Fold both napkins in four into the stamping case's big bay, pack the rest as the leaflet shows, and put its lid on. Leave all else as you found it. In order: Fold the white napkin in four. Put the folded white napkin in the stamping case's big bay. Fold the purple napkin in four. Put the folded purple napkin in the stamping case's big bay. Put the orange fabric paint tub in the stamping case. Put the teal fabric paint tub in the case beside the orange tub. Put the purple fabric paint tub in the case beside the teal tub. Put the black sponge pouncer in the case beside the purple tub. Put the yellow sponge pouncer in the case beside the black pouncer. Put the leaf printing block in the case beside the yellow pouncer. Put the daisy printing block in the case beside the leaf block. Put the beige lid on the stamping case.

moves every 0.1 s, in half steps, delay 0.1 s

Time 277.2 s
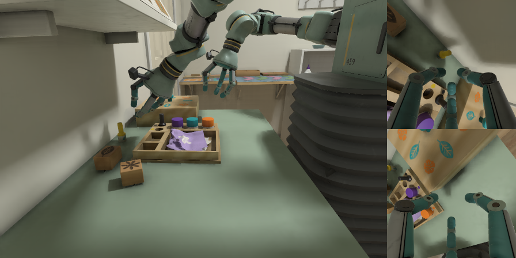C520 R519535447464593492590537521060t500462647i533519646m467519646e577473512 L453541405434570525434429525027t500521646i519489646m481489647e522466335

L461516476503502510500
L483506488
hold
hold
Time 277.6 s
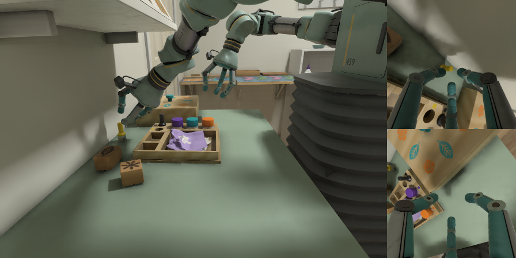C520 R519535447464593492590537521060t500462647i533519646m467519646e577473512 L448544403431568526437426525027t500521646i519489646m481489647e521470333

hold
L494504501498500496500t500505500i504498500m496498500
L484512504497498490500e498524522
L473524507494498483500m497498500e496542539
L467530511492500477500t500501500e497554551
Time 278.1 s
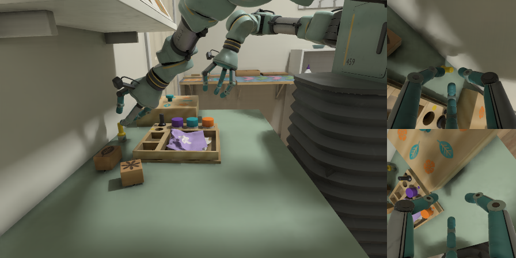C520 R519535447464593492590537521060t500462647i533519646m467519646e577473512 L446545403433570525435428525034t500526647i522488646m478488647e520473335

L467530511492500477500
L475522511494500481500
L485512506
hold
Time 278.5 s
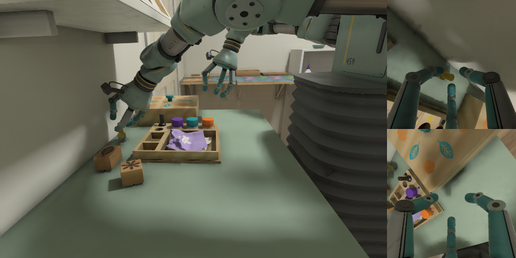C520 R519535447464593492590537521060t500462647i533519646m467519646e577472512 L441550405442578522427438528036t500526647i523487646m478487647e521480343

hold
R502496498 L504498498
hold
hold
Li495502501m505502501
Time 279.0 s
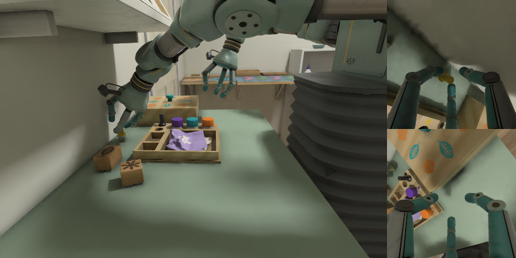C520 R519535447464593492590537521060t500462647i533519646m467519646e577472512 L440551405443579521426439528036t500526647i523487646m478487647e521480343

hold
Li495502501m505503501
Li495503501m505503500
Li495503500m506504499
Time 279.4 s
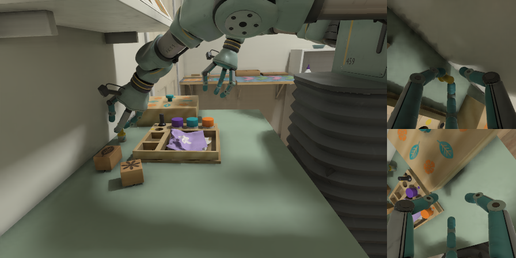C520 R519535447464593492590537521060t500462647i533519646m467519646e577472512 L440551405443579521426439528028t500526647i518490648m483490648e521480343

Li494504499m507504499
Li493504498m507504498
Li493504498m507504498
Li492503497m508504497
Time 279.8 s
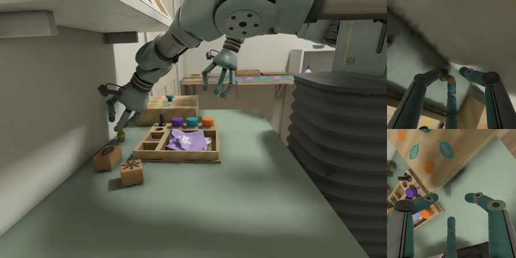C520 R519535447464593492590537521060t500462647i533519646m467519646e577472512 L440551405443579521426439528021t500526646i514493648m487494647e521480343

Lm508502497
Li493501498m508501498
hold
hold
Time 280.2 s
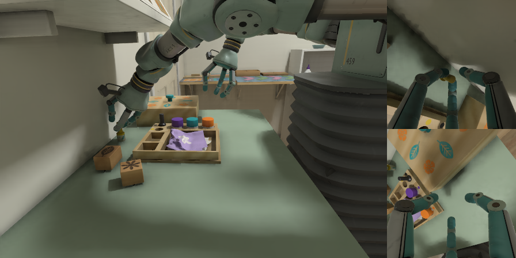C520 R519535447464593492590537521060t500462647i533519646m467519646e577472512 L440551405443579521426439528020t500526646i514494648m488495648e521480343

hold
hold
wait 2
L512486499500500502500
L524476498501498506500
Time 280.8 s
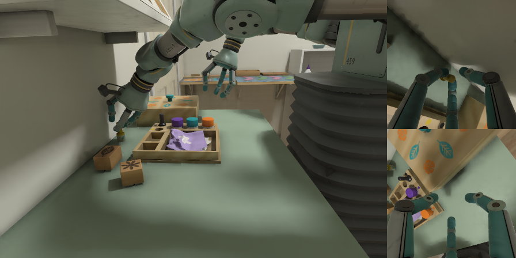C520 R519535447464593492590537521060t500462647i533519646m467519646e577472512 L440551405443579521426439528020t500526646i514494648m488495648e521480343

L550462499503494514500e501456468
L575452502506492521500e502444462
L599448506509490527500
L614446510511488533500
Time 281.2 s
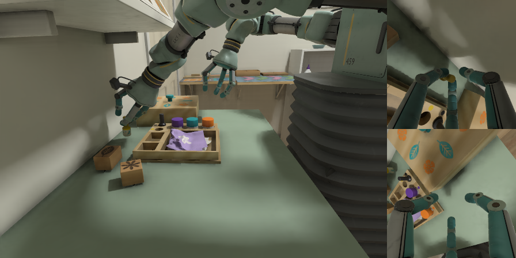C520 R519535447464593492590537521060t500462647i533519646m467519646e577473512 L450544405435573521431431524020t500526646i514494648m488495648e521471337

L620460510514488537500
L620478512514488537500e513462529
L602496512511490531500e523454566
L577506508508494523500e539438601
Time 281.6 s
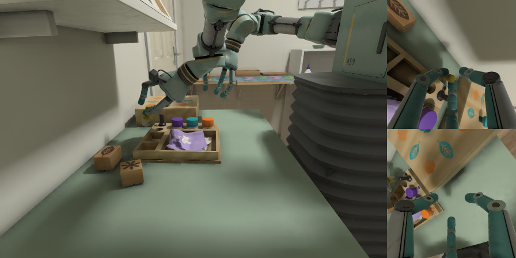C520 R519535447464593492590537521060t500462647i533519646m467519646e577473512 L468540407421558520445418515020t500526646i514494648m488495648e523463340

L544508501505496514500e538448591
L522504498
hold
hold
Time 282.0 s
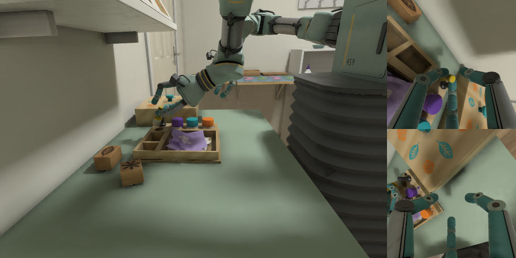C520 R519535447464593492590537521060t500462647i533519646m467519646e577473512 L473541408417552520449415512020t500526646i514494648m488495648e528456351

hold
hold
L504502500496498500500
L506508499494496501500e495518511
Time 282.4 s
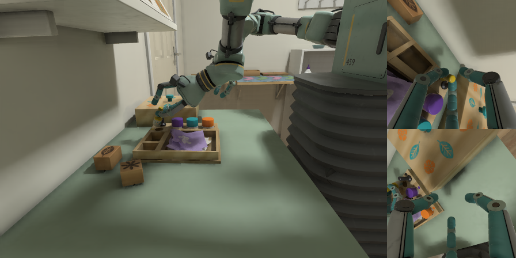C520 R519535447464593492590537521060t500462647i533519646m467519646e577473512 L473541408417552520449415512020t500526646i514494648m488495648e528455351

L504516500494496501500e493524507
L504518500496496498500e488532499
L504516498e490526497
L506508495498498496500e493516495
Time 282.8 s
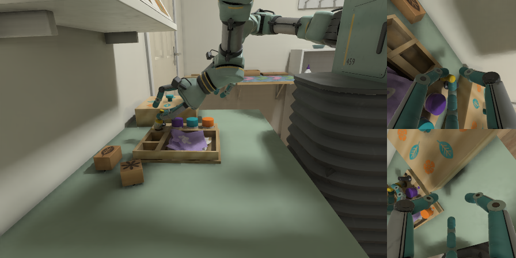C520 R519535447464593492590537521060t500462647i533519646m467519646e577473512 L473544408417553516449415514020t500526646i514494648m488495648e527459352

L508504497500500496500e496508496
L508502497499500494500
L506500497499500492500
L500500498497500488500
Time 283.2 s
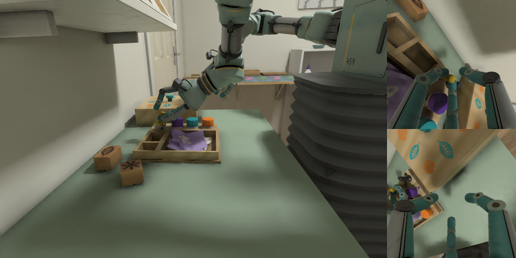C520 R519535447464593492590537521060t500462647i533519646m467519646e577472512 L474545408418556516446417514020t500526646i514494648m488495648e527459351

L494498497496500482500
L488496497494500477500
L486494499493500473500
L486494501493500471500
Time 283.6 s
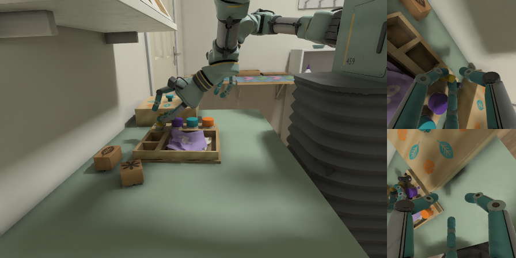C520 R519535447464593492590537521060t500462647i533519646m467519646e577472512 L473545407425565514437424517020t500526646i514494649m488496648e526458349

L486494503495500470500
L486494503495500470500e492514483
L488496503495500474500e491520487
L492498501496502480500
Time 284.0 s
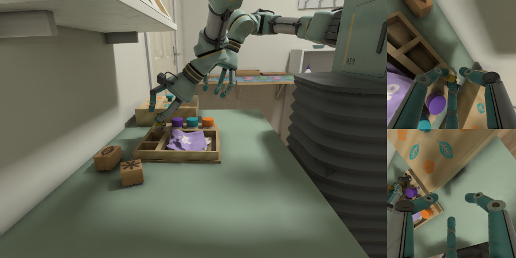C520 R519535447464593492590537521060t500462647i533519646m467519646e577473512 L471545408437577511426436519020t500526646i515494649m488496648e526459346

L496502500
L498508498
L500512498
L502514498
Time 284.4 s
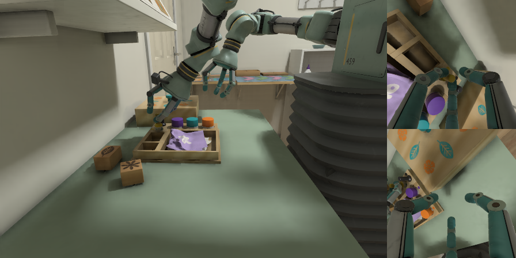C520 R519535447464593492590537521060t500462647i533519646m467519646e577472512 L470547408441580511423440521020t500526646i515494649m488495648e525461346

L502514498
L502512498
hold
hold
